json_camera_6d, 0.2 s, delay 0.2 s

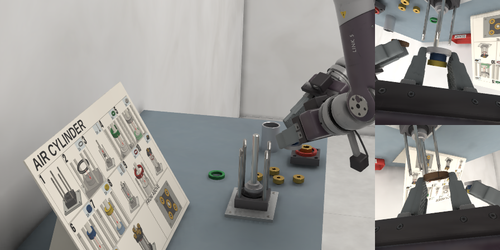R 230 0 1302, -69 69 -23, 56 30 -78, 38. L 200 24 1192, -43 29 85, -85 18 -49, 37. Base. Camera 633, 1 -94 -35
{"right": {"position": [0.230, 0.000, 1.302], "rotation": [0.466, 0.661, 0.588, 0.556, 0.299, -0.776], "gripper": 0.038}, "left": {"position": [0.200, 0.024, 1.192], "rotation": [0.298, 0.939, -0.169, -0.850, 0.181, -0.494], "gripper": 0.037}, "base": [0.000, 0.000, 0.000]}

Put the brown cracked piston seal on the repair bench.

{"right": {"position": [0.255, 0.081, 1.356], "rotation": [0.475, 0.661, 0.581, 0.545, 0.298, -0.784], "gripper": 0.028}, "left": {"position": [0.199, 0.025, 1.193], "rotation": [0.297, 0.940, -0.169, -0.851, 0.180, -0.494], "gripper": 0.000}, "base": [0.000, 0.000, 0.000]}
